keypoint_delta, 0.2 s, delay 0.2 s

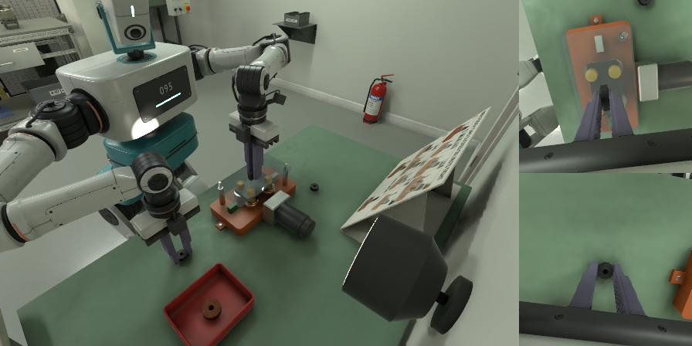R -197 558 368, 0 100 0, 69 0 73, 26. L -19 463 563, 0 100 0, 73 0 -69, 13. Base. Camera 575, -1 64 77, 100 1 0

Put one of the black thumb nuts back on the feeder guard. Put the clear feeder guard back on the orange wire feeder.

R500500500505500505496500495 L500500500523500479477500521 B500500500
